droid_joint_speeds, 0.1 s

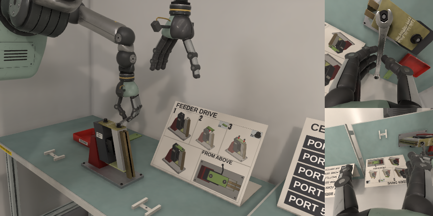R joints -12 127 23 124 -74 33 50, 406 -373 471, 0 0 -100, 0 100 0, 126, tips 0 -75 145, 23 74 147, 0 74 147, -23 74 147. L joints 93 3 -108 88 -70 2 114, 494 -56 224, 3 -4 -100, -48 88 -5, 8, tips 0 14 145, 23 -10 146, 0 -12 146, -23 -12 146. Torso joints 856. Base. Camera -239 -937 598, 70 66 -28, 70 -71 6

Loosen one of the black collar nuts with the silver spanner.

[0.00, -0.01, -0.01, -0.01, 0.00, 0.00, -0.01, 0.00, 0.000, 0.000, 0.000, 0.000, 0.000, 0.000, 0.000, 0.000, 0.000, 0.000, 0.000, 0.000, -0.03, 0.03, 0.05, 0.03, -0.09, -0.02, 0.31, 1.00, 0.000, 0.000, 0.000, 0.000, 0.000, 0.000, 0.000, 0.000, 0.000, 0.000, 0.000, 0.000, 0.000, 0.000, 0.000, 0.00]
